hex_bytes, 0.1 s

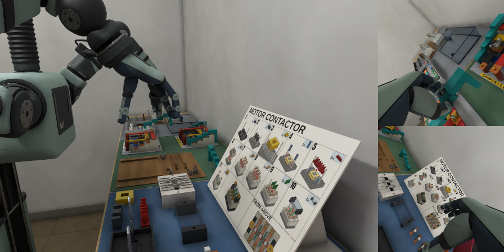R -82 91 479, -1 100 0, 89 0 46, 81, tips 13 -10 103, 18 89 104, 3 90 105, -11 90 102. L -165 256 1304, 0 100 0, 16 0 -99, 13, tips 13 -26 104, 19 -52 105, 5 -52 105, -8 -36 47. Base. Camera 394, -1 23 97, 100 4 0

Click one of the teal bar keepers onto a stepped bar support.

80080080080080080000080080080080080080080080080080080080073773582F7F88037D8FE1800800800800800800800800800800800800800800800
